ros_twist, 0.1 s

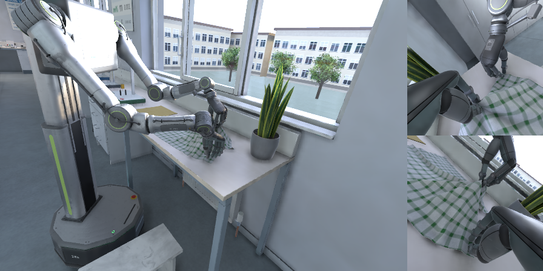R 738 -124 887, 2 4 -100, 47 88 4, 4, tips 18 41 148, 25 61 149, 5 64 149, -15 62 144, -33 66 130. L 747 43 978, 1 -1 -100, -70 71 -1, 0, tips 18 -48 148, 26 -61 150, 3 -56 149, -14 -57 145, -33 -60 130. Camera 738 -1000 1380, -4 91 -41, 99 8 9

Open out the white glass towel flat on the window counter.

right_twist: {linear: {x: 0.000, y: 0.000, z: -0.018}, angular: {x: 0.00, y: 0.00, z: 0.00}}
right_gripper: {position: 0.000}
right_thumb: {thumb_x: 0.002, thumb_y: 0.013, thumb_z: 0.000}
right_index: {index_x: 0.000, index_y: -0.009, index_z: 0.004}
right_middle: {middle_x: 0.000, middle_y: 0.000, middle_z: 0.000}
right_ring: {ring_x: 0.000, ring_y: 0.000, ring_z: 0.000}
right_little: {little_x: 0.000, little_y: 0.000, little_z: 0.000}
left_twist: {linear: {x: 0.000, y: 0.000, z: 0.000}, angular: {x: 0.00, y: 0.00, z: 0.00}}
left_gripper: {position: 0.000}
left_thumb: {thumb_x: 0.000, thumb_y: 0.000, thumb_z: 0.000}
left_index: {index_x: 0.000, index_y: 0.000, index_z: 0.000}
left_middle: {middle_x: 0.000, middle_y: 0.000, middle_z: 0.000}
left_ring: {ring_x: 0.000, ring_y: 0.000, ring_z: 0.000}
left_little: {little_x: 0.000, little_y: 0.000, little_z: 0.000}
